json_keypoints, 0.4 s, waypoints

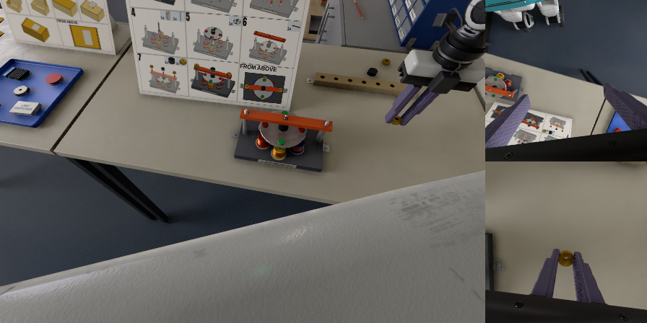R 407 -487 81, 0 -1 -100, -43 -90 1, 24. L 397 190 483, 0 0 -100, 0 100 0, 128. Base. Head -14 60. Camera 135 -16 511, 49 -12 -87, -24 -97 0
{"right": {"points": [407.5, -485.8, 200.9, 417.0, -466.5, 80.8, 397.7, -506.5, 81.0]}, "left": {"points": [397.4, 189.9, 603.2, 397.2, 263.8, 483.2, 397.5, 115.8, 483.2]}, "base": [0.0, 0.0, 0.000], "head": [-0.237, 1.047]}

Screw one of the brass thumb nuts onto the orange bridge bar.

{"right": {"points": [417.3, -346.1, 250.9, 416.5, -335.8, 130.9, 417.2, -355.8, 130.9]}, "left": {"points": [397.2, 190.3, 602.9, 397.1, 264.1, 482.9, 397.4, 116.1, 483.0]}, "base": [0.0, 0.1, 0.000]}
